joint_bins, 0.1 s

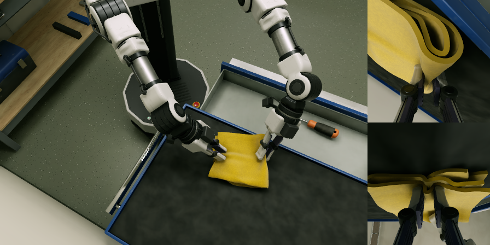R joints 100 -14 31 42 -48 -71, 798 37 990, 30 56 -78, -88 47 0, 12. L joints 97 1 23 38 -55 -26, 841 153 996, 37 -50 -78, 23 87 -44, 9. Torso joints 700. Camera 1087 -117 1766, -47 9 -88, 28 96 -5

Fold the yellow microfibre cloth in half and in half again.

128 128 128 128 128 128 28 128 128 128 128 128 128 16 128
